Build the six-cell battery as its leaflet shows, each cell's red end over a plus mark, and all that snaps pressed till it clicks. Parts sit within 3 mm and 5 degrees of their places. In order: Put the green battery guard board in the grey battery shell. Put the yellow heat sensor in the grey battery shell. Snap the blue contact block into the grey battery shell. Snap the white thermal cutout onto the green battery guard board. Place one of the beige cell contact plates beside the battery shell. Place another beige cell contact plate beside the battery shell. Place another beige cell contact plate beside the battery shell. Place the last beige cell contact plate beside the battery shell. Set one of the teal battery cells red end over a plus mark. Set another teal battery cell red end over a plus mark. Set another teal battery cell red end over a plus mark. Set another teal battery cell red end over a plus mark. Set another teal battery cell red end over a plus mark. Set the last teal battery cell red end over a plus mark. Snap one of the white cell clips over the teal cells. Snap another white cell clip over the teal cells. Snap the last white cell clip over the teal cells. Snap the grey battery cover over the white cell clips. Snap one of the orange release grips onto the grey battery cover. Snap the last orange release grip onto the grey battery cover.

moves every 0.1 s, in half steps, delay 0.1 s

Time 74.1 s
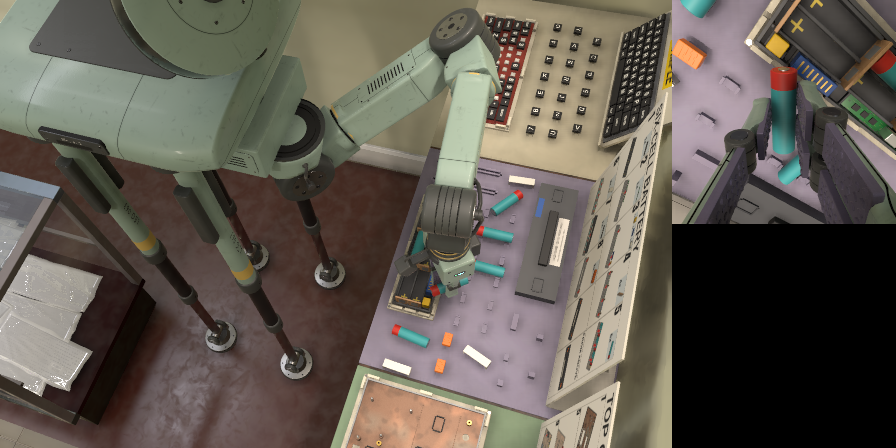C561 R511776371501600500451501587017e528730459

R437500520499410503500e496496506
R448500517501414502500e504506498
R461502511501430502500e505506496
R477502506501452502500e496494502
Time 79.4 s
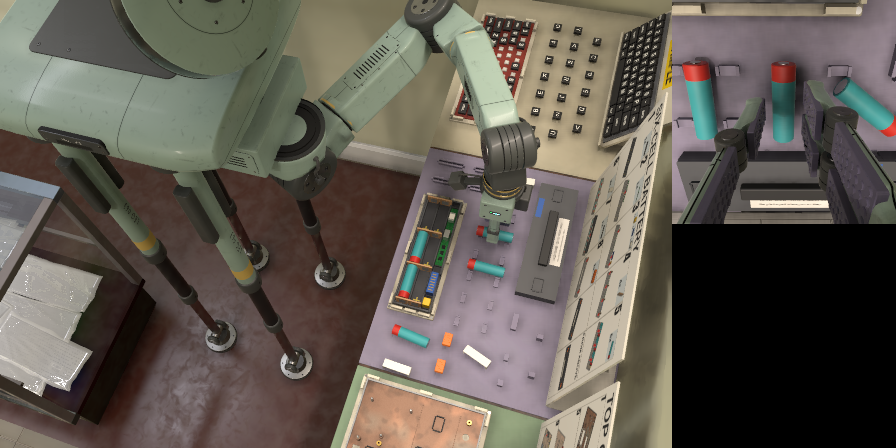C561 R538782398500600500532500595027e518740483

R500512500
hold
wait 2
R500500500500500500482
hold
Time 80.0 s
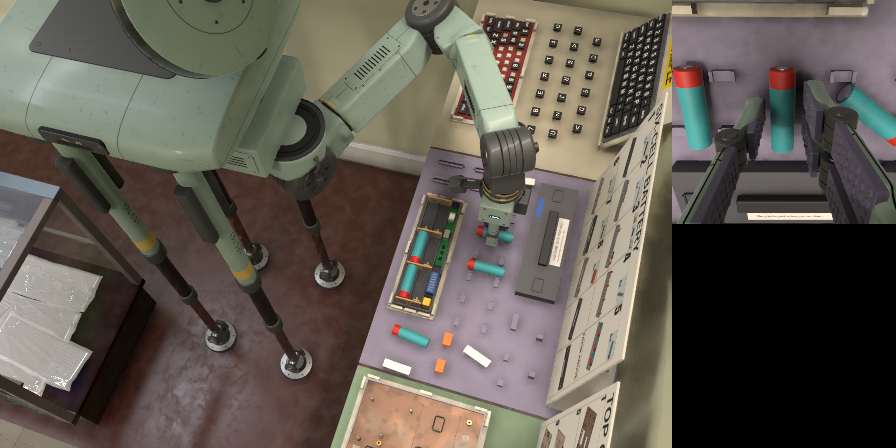C561 R538785398500600500532500595027e519742484

hold
hold
hold
hold
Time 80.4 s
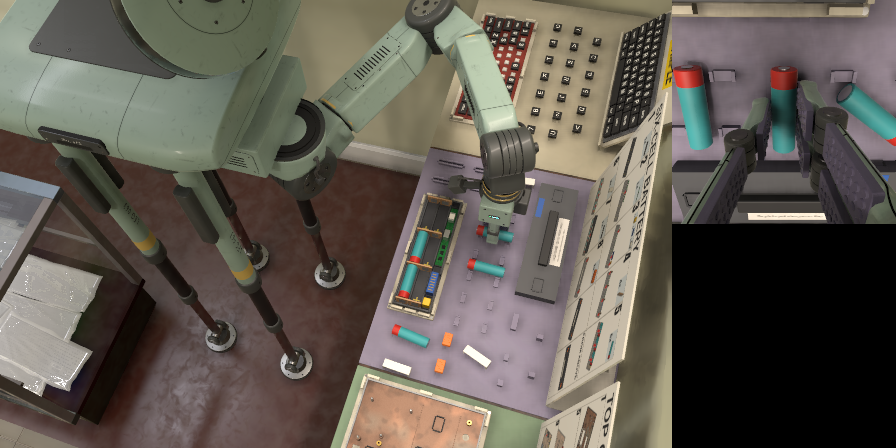C561 R538785398500600500532500595018e519742484

hold
hold
R500492500
R500474500
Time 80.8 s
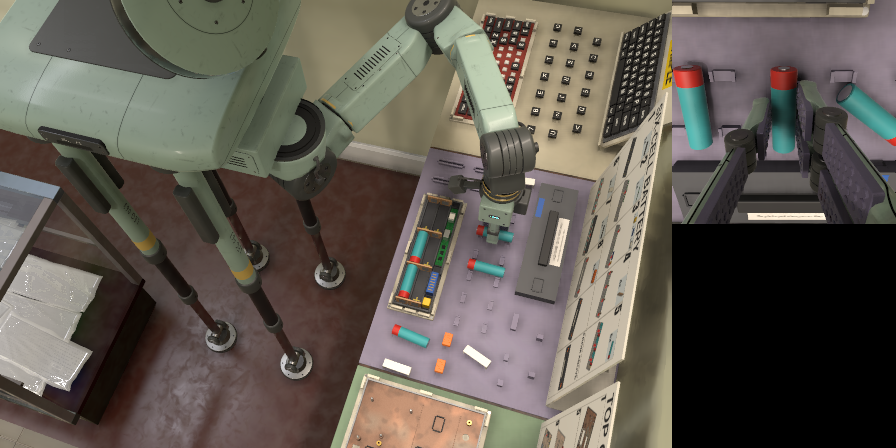C561 R538784398500600500532500595017e519742484

R498462501500496500500
R493464503500482500500
R481474506500462500500
R466486513500438500500e462456517
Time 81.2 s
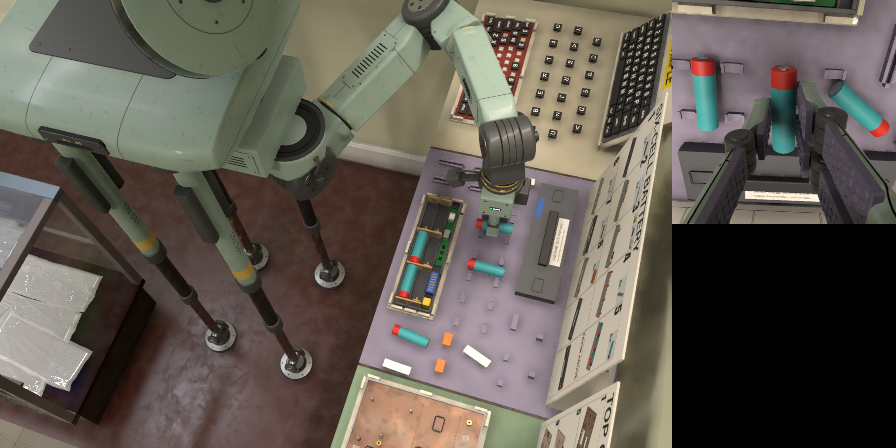C561 R536777398500600500518500598017e516736484

R453498517500422500500
R440500523500414500500e457476531
R432500524500408500500e460488533
R428500526499406503500e465498534
